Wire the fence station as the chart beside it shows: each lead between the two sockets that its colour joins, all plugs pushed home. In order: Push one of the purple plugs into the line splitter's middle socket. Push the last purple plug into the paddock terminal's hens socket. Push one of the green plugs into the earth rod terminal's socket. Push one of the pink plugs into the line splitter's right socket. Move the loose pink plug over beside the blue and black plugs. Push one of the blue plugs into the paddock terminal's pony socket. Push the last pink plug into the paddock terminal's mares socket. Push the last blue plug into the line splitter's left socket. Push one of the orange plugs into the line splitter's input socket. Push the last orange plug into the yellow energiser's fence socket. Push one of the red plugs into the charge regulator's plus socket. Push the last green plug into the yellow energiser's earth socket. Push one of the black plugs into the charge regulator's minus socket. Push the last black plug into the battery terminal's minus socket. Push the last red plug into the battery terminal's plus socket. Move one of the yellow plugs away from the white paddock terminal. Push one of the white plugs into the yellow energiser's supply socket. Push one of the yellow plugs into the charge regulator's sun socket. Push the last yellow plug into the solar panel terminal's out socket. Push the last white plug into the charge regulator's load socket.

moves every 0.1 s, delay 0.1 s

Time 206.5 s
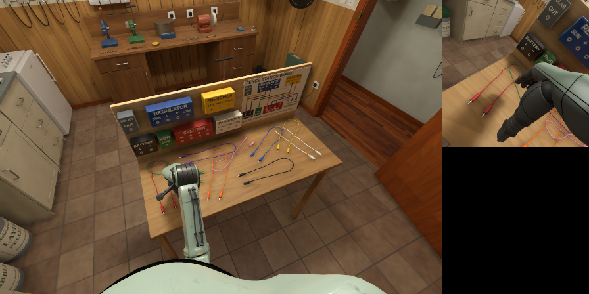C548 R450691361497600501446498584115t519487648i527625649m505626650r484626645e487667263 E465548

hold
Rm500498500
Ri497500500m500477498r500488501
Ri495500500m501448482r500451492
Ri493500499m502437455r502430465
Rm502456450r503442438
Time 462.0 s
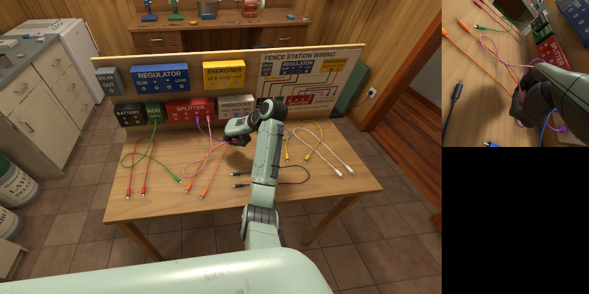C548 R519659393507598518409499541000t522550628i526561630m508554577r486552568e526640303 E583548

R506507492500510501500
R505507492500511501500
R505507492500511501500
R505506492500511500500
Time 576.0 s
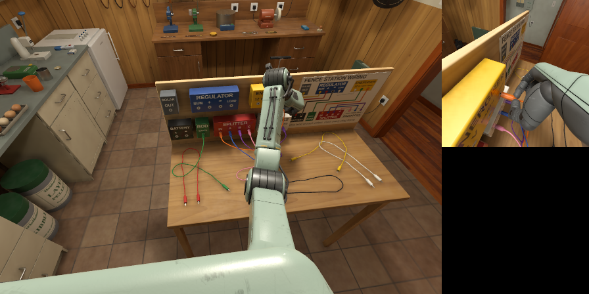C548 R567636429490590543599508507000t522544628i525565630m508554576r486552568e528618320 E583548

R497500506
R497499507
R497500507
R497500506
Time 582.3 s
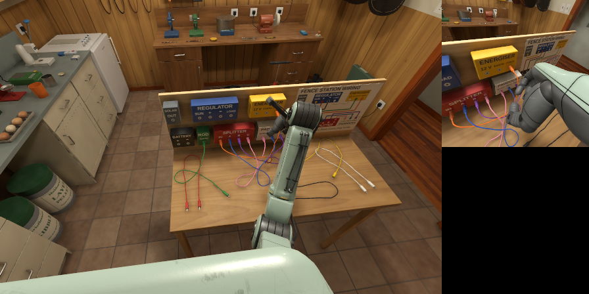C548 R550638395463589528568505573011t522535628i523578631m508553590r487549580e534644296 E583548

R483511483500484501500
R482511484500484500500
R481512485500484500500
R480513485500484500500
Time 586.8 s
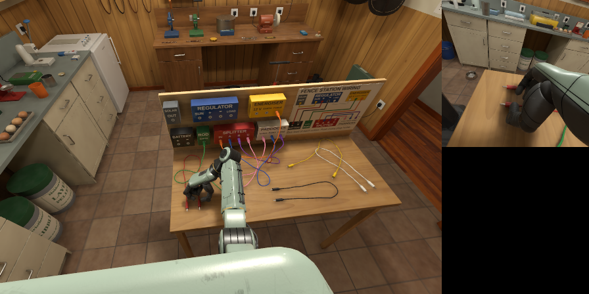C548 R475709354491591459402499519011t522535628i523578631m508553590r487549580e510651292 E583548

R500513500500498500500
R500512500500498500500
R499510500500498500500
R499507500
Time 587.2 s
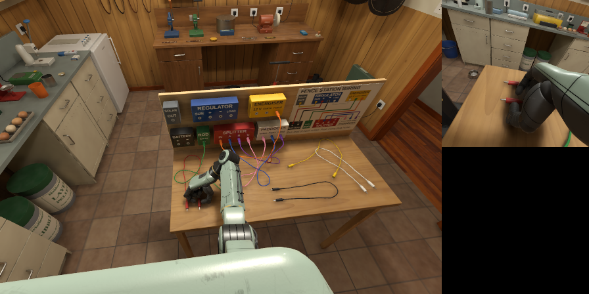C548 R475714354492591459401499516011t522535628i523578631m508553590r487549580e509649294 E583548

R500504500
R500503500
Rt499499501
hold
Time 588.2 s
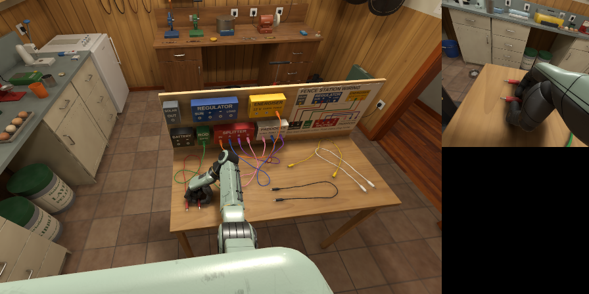C548 R475715354493591458401499515005t523538628i524573631m508553589r487549580e509648295 E583548

R500503499500500500500i500495500
Rt499502500i500495500
Rt499500500i499500500
Ri500499499m500500499r500500499
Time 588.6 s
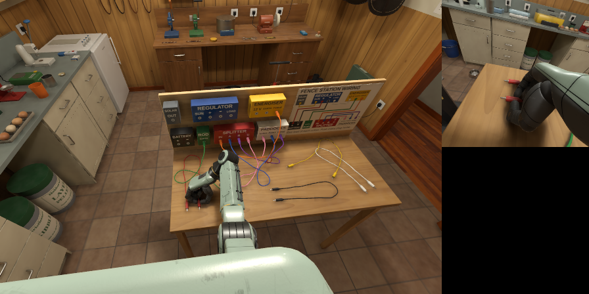C548 R475715354493591459401499515002t523540628i524568631m508553589r487549580e509648296 E583548

Rt500503499i501497498m500500496r500500496
Rt500504499i501496498
R500501499t500505498i501495497m500500496r500500496
R500498499t500505498m500500496r500500497
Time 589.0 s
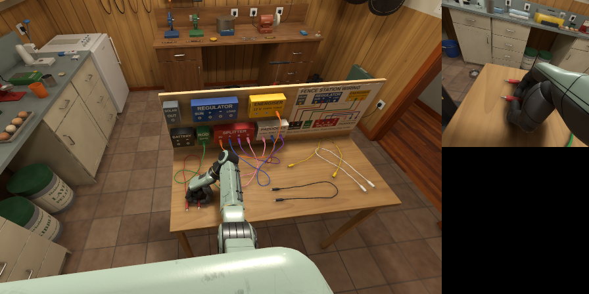C548 R475715354493591459401499515001t523540627i525567630m508553586r487549576e509648295 E583548

R500494500t500507498i501494498r500500497
R500491500t500504499i500497500m500500496r500500497
R500490500t500502500i500498501m500500496r500501497
R500490500r500501497
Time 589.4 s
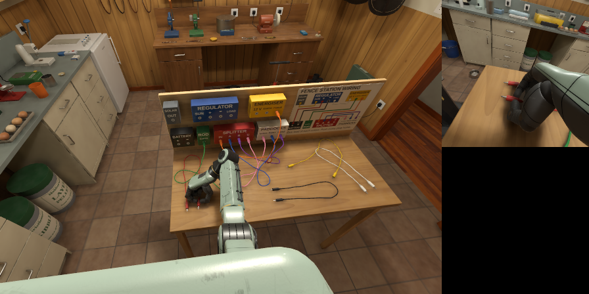C548 R475712354493591458401499515000t523541628i525567630m508553581r487549572e509649295 E583548

R500491500i500498499m500501498r500501498
Rt500504499i501496498r500501499
hold
hold
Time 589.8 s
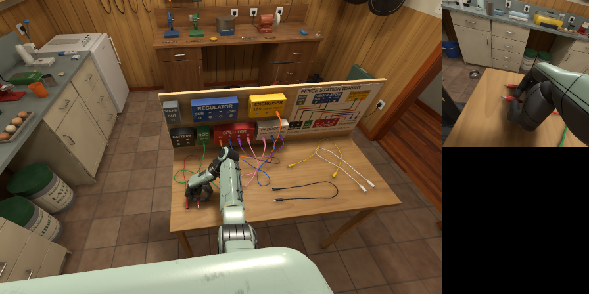C548 R475710354493591458401499515000t523541629i525567631m508554578r487550570e509649294 E583548

R501498501500501500500
R502497502500503500500
R504494503500506500500
R506492505500508500500
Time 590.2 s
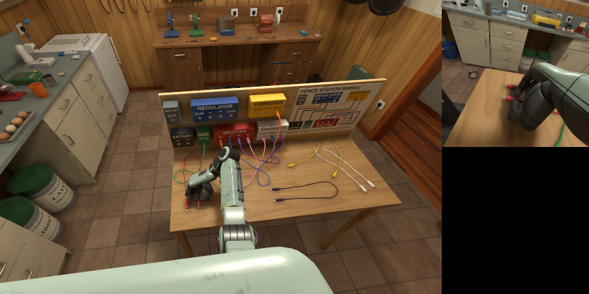C548 R476709354491591459402499519000t523541629i525567631m508554578r487551570e510649294 E583548

R508489507500510501500
R510486509500513501500
R511485510500514500500
R510485510499515500500
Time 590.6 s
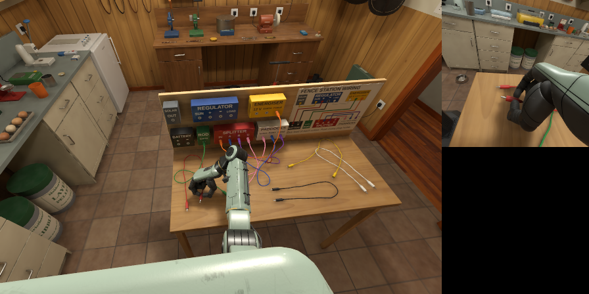C548 R479703358484591461407498536000t523541629i525567631m508554578r487551570e512651291 E583548

R510484510499515500500t501505498
R510483510500515500500t501506498i501495498m500500499r500501499
R510483511500515500500t501507497i501494497m500500498r500501498
R510484511499514500500i501493497
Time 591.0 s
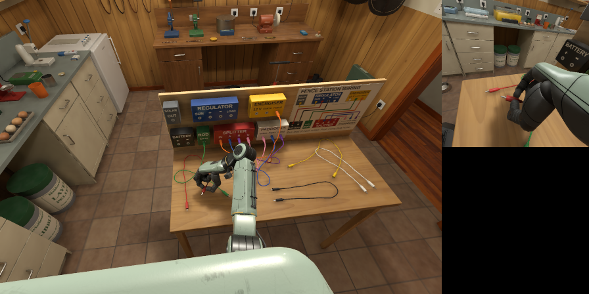C548 R483696362475590465417499556000t523541629i525567631m508554578r487551569e515654287 E583548

R510483511499514500500t501508496
R510483511500515499500i501493496
R510483511500515499500
R510482510500515500500
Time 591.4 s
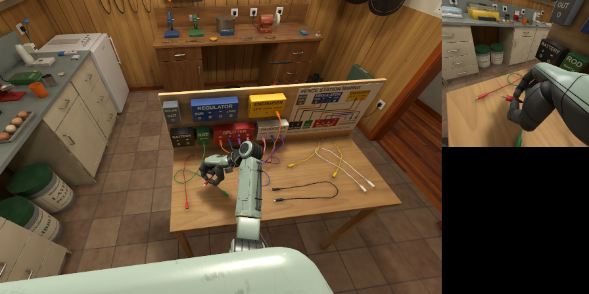C548 R486688368468590471432500573000t523542629i525567631m508554576r487551568e517655285 E583548

R510482511500515500500
R510483511500515500500
R509483511500514500500
R509483511500514499500t501507497i501494497
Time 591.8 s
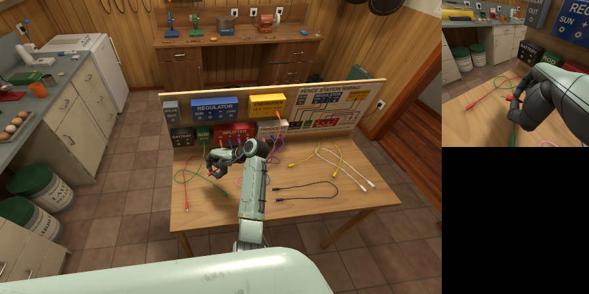C548 R490681373462590479451500587000t523542629i525567631m508554576r487551568e518656284 E583548

R508482511500515499500t501508496i501493496
R508482511500515500500
R508483511499515500500
R507483512499515499500
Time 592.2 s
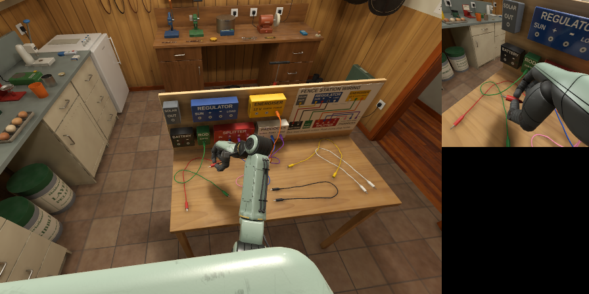C548 R493673379459590487472501596000t523542629i525566631m508554576r487551568e518656283 E583548

R506482512499514499500
R505481512499514499500
R503482513498515499500
R501483514497515499500t501507497i501494497
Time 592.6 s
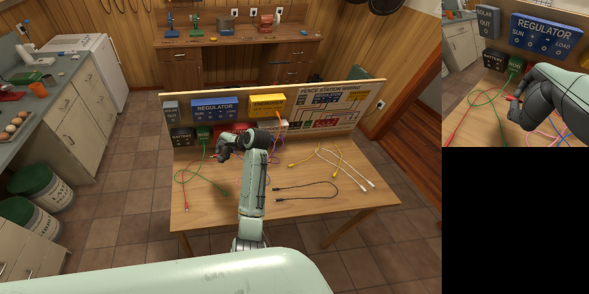C548 R496665385458590495494503600000t523542629i525566631m508554576r487551568e518654286 E583548

R501483515497514499500t501508496i501493496
R500483516496514500500
R500483517496514500500
R500484516495514500500
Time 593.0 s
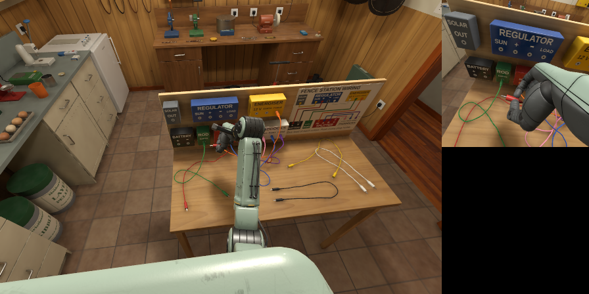C548 R496657392457590499517509598000t523542629i525566631m508554576r487551568e516650292 E583548

R499485516494514500500
R499485517494513500500
R499486516495512501500
R499488514495510501500
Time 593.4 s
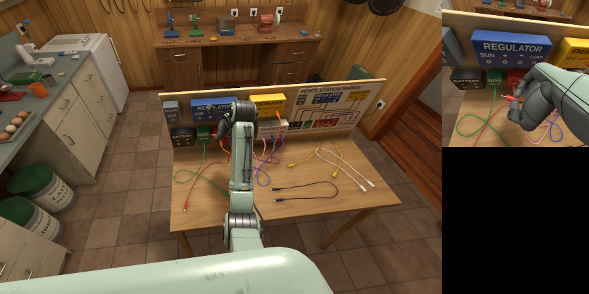C548 R495650400456590500536518592000t523542629i525566631m508554576r487551568e513644301 E583548

R499491511495508500500t501507497i501494497
R499492508496507500500t501505498i501496498m500500499
R499495505498505500500t500503498i500497498m501500500
R500497503m500500501r500500501
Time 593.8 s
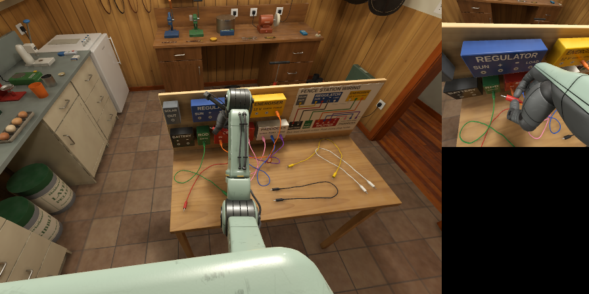C548 R495646405455589499547524585000t523542629i525567631m508554576r487551568e512637308 E583548

R500499501m500500502
R500499501500500500500m500500502r500499502
R500500500
hold
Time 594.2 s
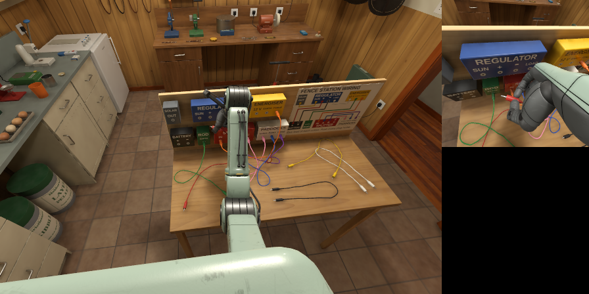C548 R495646406455589500547525585000t523541628i525567631m508554578r487551569e511636309 E583548

hold
R500499500500501500500
R499499500501503499500
R499500500502505498500
R498500500502507496500
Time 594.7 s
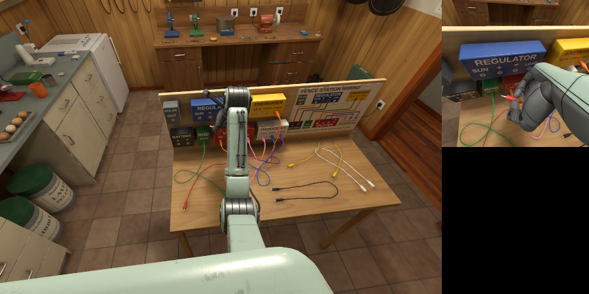C548 R495646406455589501549524584000t523541628i525567631m508554578r487551570e511636308 E583548

R497499500503509495500
R496500500504511495500t501504499i501496499
R497500500504512495500
R496500501504513495500t501505498i501496498r500500499
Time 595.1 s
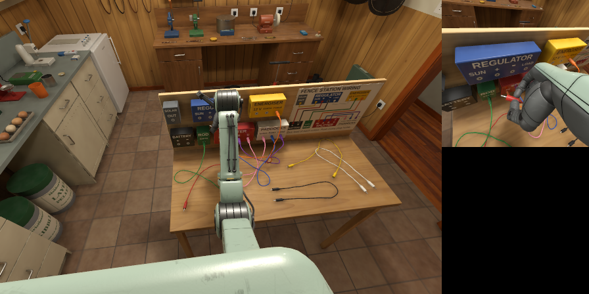C548 R494646407462592511562517577000t523541628i525567631m508554578r487551570e507639306 E583548

R496501501503513495500t500504498
R496501501503513495500t500505498m500500499r500501499
R496501502504514495500i501495497r500501499
R495501503504514495500m500500498
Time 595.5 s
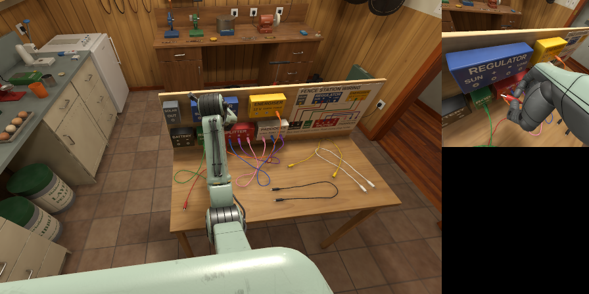C548 R493647408472593522577508564000t523542628i525567631m508554578r487551569e501640304 E583548

R495501503503514496500t500504498i500496498
R495501503503514497500m500500501
R496501503502514498500m500500501
R496501503502514499500t500505498i501494497
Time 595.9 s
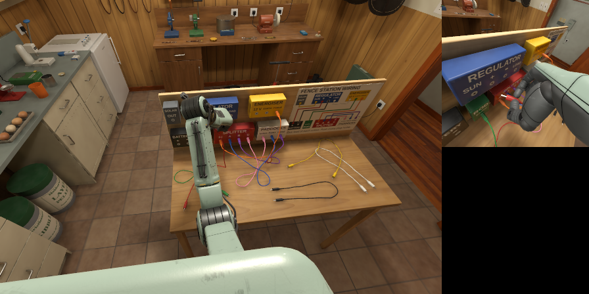C548 R492647411483593532589500546000t523542628i524567631m508554576r487551568e495639304 E583548

R496502502503515499500t500504498i501495497m500500499
R496502502503515500500t500505498r500500499
R496502502502514501500t500506497i501494496
R496503503502513500500i501493496
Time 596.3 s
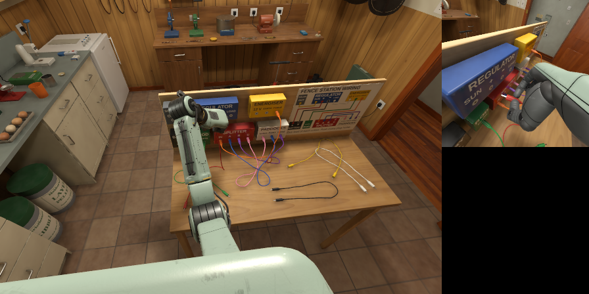C548 R491648413492592539597498525000t523542628i524567631m508554576r487551568e490637306 E583548

R496503504502512500500t501507497
R497502504501511501500
R498501506501508501500i502492496
R498500508501506500500t500506497i501493496
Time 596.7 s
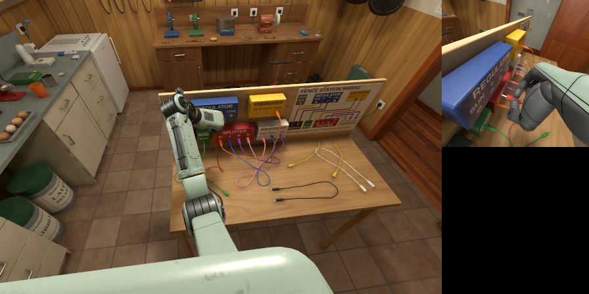C548 R490649415499591542600499506000t524542628i525567631m508554576r487551567e486632309 E583548

R498501509t500505498i501494497m500500499
R498500509t500503499i501496498
R499500506m500500501r500500501
R500499504m500500502r500500502
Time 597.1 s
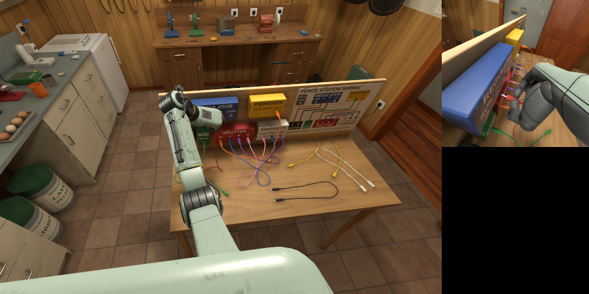C548 R489650419501591542600499500000t524542629i525567631m508554576r487551567e485628312 E583548

Rr500499502
hold
hold
R500499500499499500500
R501498500497499500500
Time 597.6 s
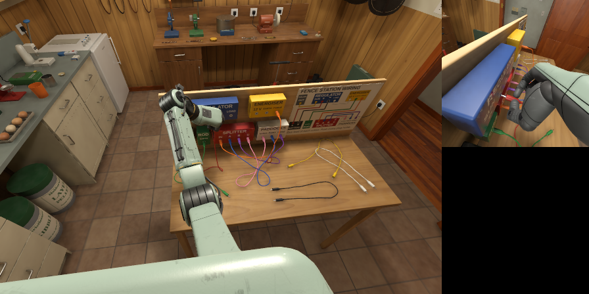C548 R489650420501591543600499501000t524542629i525567631m508554577r487551569e485627313 E583548

R501497500497499500500
R501497501497499500500m500500501
R501499502
hold
